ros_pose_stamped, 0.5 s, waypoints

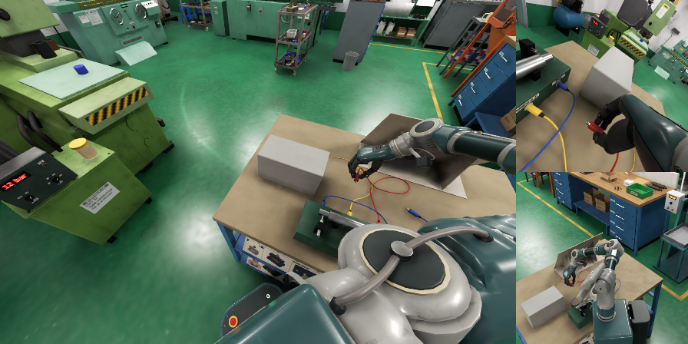R 264 -552 107, -7 9 -99, 80 60 0, 9, tips 15 34 124, 24 59 125, 6 58 125, -10 43 56, -22 42 51. Base. Head -30 52. Camera 118 -43 617, 53 -30 -79, -50 -87 0
pose: {position: {x: 0.2643, y: -0.5523, z: 0.1067}, orientation: {x: -0.449, y: -0.892, z: -0.026, w: 0.053}}
gripper: {position: 0.0092}
thumb: {thumb_x: 0.0155, thumb_y: 0.0343, thumb_z: 0.1243}
index: {index_x: 0.0239, index_y: 0.0589, index_z: 0.1252}
middle: {middle_x: 0.0064, middle_y: 0.0580, middle_z: 0.1254}
ring: {ring_x: -0.0105, ring_y: 0.0426, ring_z: 0.0557}
little: {little_x: -0.0219, little_y: 0.0419, little_z: 0.0505}
base: {forward: 0.0000, left: 0.0000, turn_left: 0.000}
head: {pan: -0.522, tilt: 0.908}

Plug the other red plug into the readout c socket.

pose: {position: {x: 0.2639, y: -0.5526, z: 0.1067}, orientation: {x: -0.448, y: -0.892, z: -0.026, w: 0.056}}
gripper: {position: 0.0000}
thumb: {thumb_x: 0.0163, thumb_y: 0.0480, thumb_z: 0.1201}
index: {index_x: 0.0231, index_y: 0.0534, index_z: 0.1234}
middle: {middle_x: 0.0058, middle_y: 0.0501, middle_z: 0.1217}
ring: {ring_x: -0.0102, ring_y: 0.0425, ring_z: 0.0559}
little: {little_x: -0.0214, little_y: 0.0415, little_z: 0.0511}
base: {forward: 0.0334, left: 0.0238, turn_left: 0.000}
head: {pan: -0.520, tilt: 0.908}
